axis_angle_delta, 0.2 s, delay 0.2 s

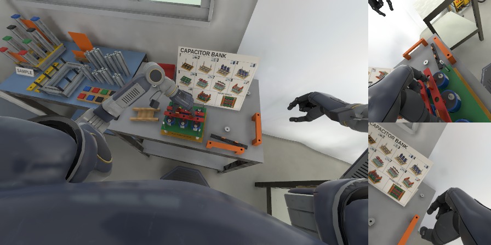R 402 -323 279, 13 16 -98, 98 9 15, 16, tips 14 25 124, 15 69 125, 7 43 74, -10 40 66, -22 40 59. L 396 75 147, 0 0 -100, 1 100 0, 60, tips 16 4 125, 15 -96 127, 6 -44 63, -10 -43 56, -22 -42 51. Base. Head 12 63. Camera 95 12 660, 44 9 -89, 21 -98 0

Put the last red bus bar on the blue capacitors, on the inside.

right position: 0.0 0.0 0.0; gripper: 1.6; thumb: -0.1 0.0 0.0; index: 0.0 0.0 0.0; middle: 0.0 0.0 0.0; ring: 0.0 0.0 0.0; little: 0.1 0.0 -0.1
left position: 0.1 0.1 -0.3; rotation: -0.39 -0.65 -0.65 0.3; gripper: 4.4; thumb: 0.0 -2.4 0.1; index: 0.1 2.2 0.2; middle: 0.0 0.0 0.0; ring: 0.0 0.1 0.0; little: 0.1 0.1 0.1
base: 0.0 0.0 0.0
head: -0.1 -0.1
